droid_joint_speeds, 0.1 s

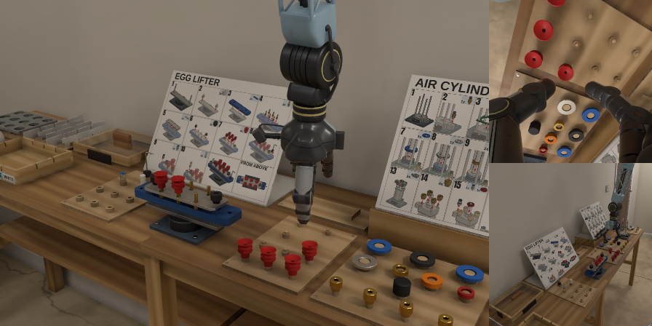R joints 35 71 7 98 -24 10 -29, 606 -299 916, 5 2 -100, 94 33 5, 39, tips 0 -32 176, 30 123 158, 0 30 178, -30 124 157. Torso joints 874. Base. Camera -279 -722 1381, 79 50 -36, 53 -85 -1

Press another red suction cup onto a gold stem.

[0.03, 0.25, -0.01, -0.24, -0.02, -0.01, -0.04, 0.74, 0.000, 0.000, 0.000, 0.000, 0.000, 0.000, 0.000, 0.000, 0.000, 0.000, 0.000, 0.000, 0.001, 0.000, 0.000, 0.00]
